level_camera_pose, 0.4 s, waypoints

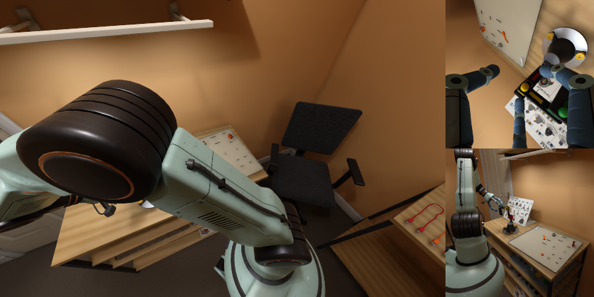R -335 467 270, 30 70 65, -88 46 -9, 68, tips 0 -42 147, 36 21 146, -36 21 146. Base. Head -48 48. Camera 1553, 0 74 67, 100 0 0
R416617317530570565412546491068t500500500i500500500m500500500 B500500500 E500500

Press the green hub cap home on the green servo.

R415618316530578554405530510068
